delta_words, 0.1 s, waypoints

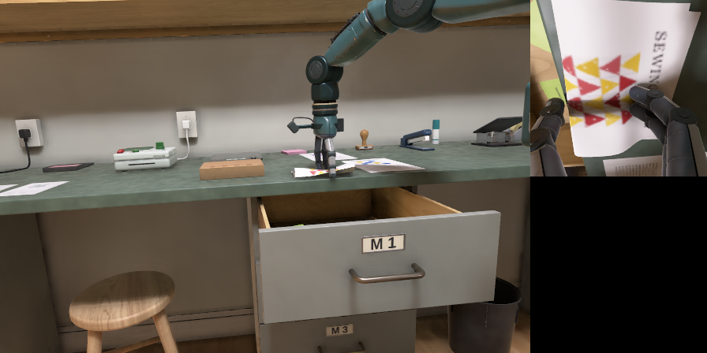R 141 133 800, 0 100 3, -9 -3 100, 63, tips 0 -61 122, 10 16 123, -10 17 123. Camera 336, -1 18 98, 100 5 0

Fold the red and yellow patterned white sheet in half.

R away 4 ccw 1 close 1t500500500i500500500m500500500
